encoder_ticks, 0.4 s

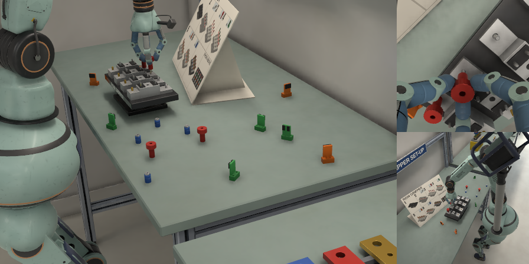R joints -21 8 123 -4 41 -165, 349 140 122, 2 1 -100, -99 -15 -2, 20, tips 0 -19 145, 16 9 145, -15 9 145. Torso joints 285. Base. Camera -180 -1578 724, 33 84 -43, 92 -39 -6
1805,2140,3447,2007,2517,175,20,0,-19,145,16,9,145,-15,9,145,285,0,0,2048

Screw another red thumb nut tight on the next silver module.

1805,2151,3453,2006,2499,176,5,0,-12,142,7,4,141,-7,4,141,285,0,0,2048
